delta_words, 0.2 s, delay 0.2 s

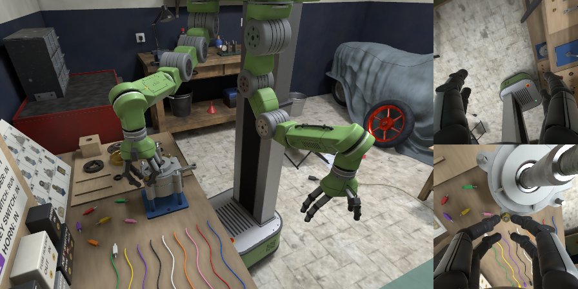R -223 484 590, 0 100 0, 100 0 7, 16, tips 19 -16 147, 18 16 147, -18 16 146, -18 -16 147. L 340 575 535, 0 100 0, -100 0 -3, 126, tips 18 74 147, 18 -74 147, -18 -74 147, -18 74 147. Base. Camera 645, 0 52 85, 100 1 0

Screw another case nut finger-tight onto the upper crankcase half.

R right 13 away 8 ccw 50 open 1t500500500i500500500m500500500r500501500 L right 0 tipaway 0 B500500500
